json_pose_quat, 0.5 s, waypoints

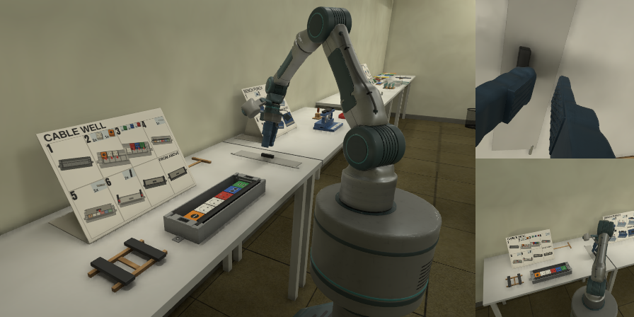R 532 -125 71, -5 28 -96, -16 95 28, 21. Base. Camera -299 871 469, 67 -66 -34, -70 -71 0
{"arm": {"position": [0.532, -0.125, 0.071], "rotation": [0.011, 0.081, -0.987, -0.142], "gripper": 0.021}, "base": [0.000, 0.000, 0.000]}

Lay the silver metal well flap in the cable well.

{"arm": {"position": [0.539, -0.150, 0.039], "rotation": [0.017, 0.101, -0.985, -0.142]}}
